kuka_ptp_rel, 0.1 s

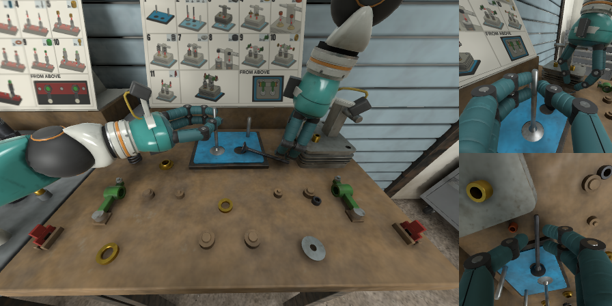R joints 84 53 -87 101 86 -62 -97, 455 -120 49, 5 16 -99, -95 30 0, 18, tips 0 -18 146, 12 17 147, -12 17 147. L joints 25 40 -39 101 128 -16 2, 481 34 99, 51 -86 -5, -86 -51 -2, 3, tips 0 9 146, 12 -11 146, -12 -11 146. Torso joints 484. Base. Head 0 40. Camera 193 0 250, 77 0 -64, 0 -100 0

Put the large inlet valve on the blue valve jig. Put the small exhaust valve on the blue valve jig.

R: PTP_REL {A1 -0.40, A2 -0.28, A3 -0.16, A4 -0.24, A5 -0.47, A6 0.33, A7 0.25}
R: GRIP(18.1)
L: GRIP(3.1)
L: SET_thumb({thumb_x 0.0, thumb_y 3.1, thumb_z 1.0})
L: SET_index({index_x 0.0, index_y -2.6, index_z 0.5})
L: SET_middle({middle_x 0.0, middle_y -3.0, middle_z 0.5})
